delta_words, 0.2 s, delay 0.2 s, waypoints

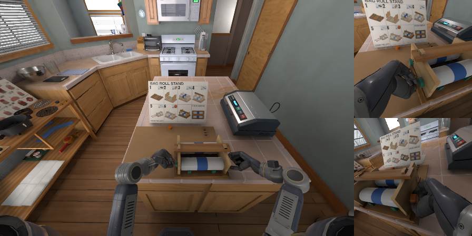R 249 554 285, -79 61 2, 2 0 100, 5, tips 5 38 120, 15 73 123, 6 45 63, -10 43 56, -22 42 51. L -24 556 291, 60 80 1, 0 0 -100, 0, tips 11 -37 122, 21 -46 122, 4 -50 125, -12 -51 122, -28 -53 109. Base. Head 0 41. Camera 1533, 0 66 75, 100 0 0

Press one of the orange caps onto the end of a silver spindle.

R right 2 down 3 away 2 ccw 2 close 5t500499501i500501500m500500500r500499500l500500500 L left 3 down 2 near 6 cw 1 tipright 2 open 1t509456469i499518489m501513492r500499500l500499500 B500500500 E500500
